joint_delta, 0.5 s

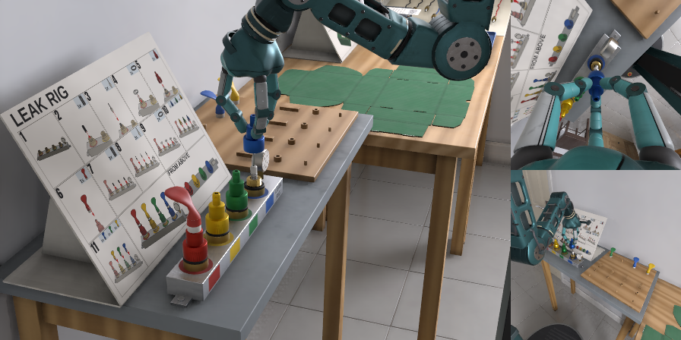R joints -10 -4 124 -11 -81 -166, 403 36 140, 0 0 -100, -99 11 0, 17, tips 0 -15 152, 14 8 152, -16 9 152. Torso joints 842. Base. Camera 262 1167 605, 11 -90 -43, -99 -12 0

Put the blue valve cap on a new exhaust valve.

R504495498512512488485t500510495i488496494m518493491 B500500500
